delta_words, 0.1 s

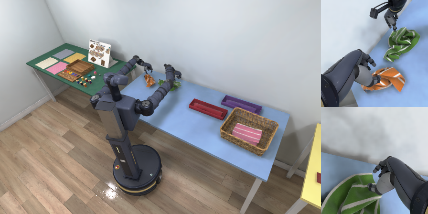R 52 1275 1779, -2 100 3, 85 0 52, 22, tips 15 21 124, 15 73 126, 7 43 74, -10 40 66, -21 39 60. L -246 1184 1812, 5 100 -7, -87 1 -49, 18, tips 15 -24 124, 15 -70 125, 6 -43 74, -10 -40 66, -22 -40 59. Base. Camera 1336, -7 69 72, 99 10 0

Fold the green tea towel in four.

R right 4 down 4 near 2 tipaway 3 cw 6 tipleft 2 close 6t500506499i500494499m500500499r500500499l500500499 L right 0 open 1t500500500i500499500m500500500r500500500l500500500
